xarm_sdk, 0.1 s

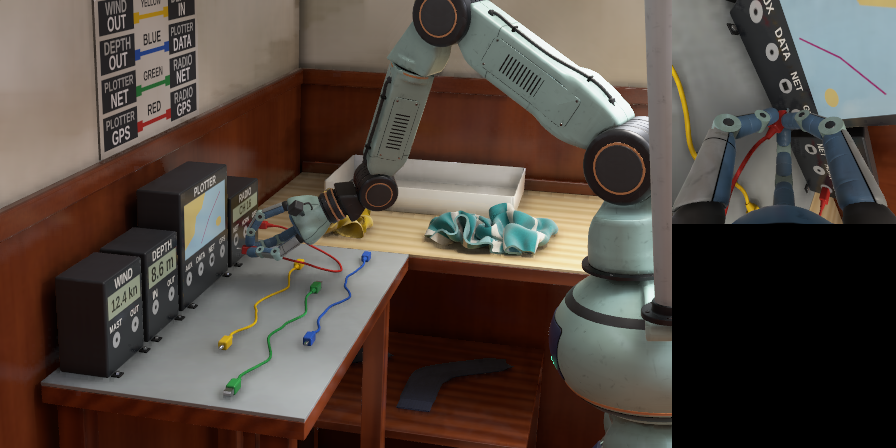R 625 -95 894, 85 24 -46, 45 -78 44, 8, tips 0 -16 146, 5 3 142, -13 7 146. Base. Camera 15 1644 1487, 24 -93 -29, -97 -26 2
arm.set_servo_cartesian([624.5, -95.4, 894.4, 136.6, -50.3, 66.3])
arm.set_gripper_position(48)
arm.move_thumb(0.0, -15.6, 145.5)
arm.move_index(4.9, 2.8, 141.6)
arm.move_middle(-12.9, 7.1, 145.7)
base.move(0.0, 0.0, 0.0)

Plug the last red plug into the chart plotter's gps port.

arm.set_servo_cartesian([636.0, -109.8, 885.6, 135.0, -50.7, 58.1])
arm.set_gripper_position(0)
arm.move_thumb(0.0, -4.6, 140.5)
arm.move_index(0.6, 0.3, 139.0)
arm.move_middle(-0.9, -3.9, 137.7)
base.move(-0.1, 0.0, 0.0)
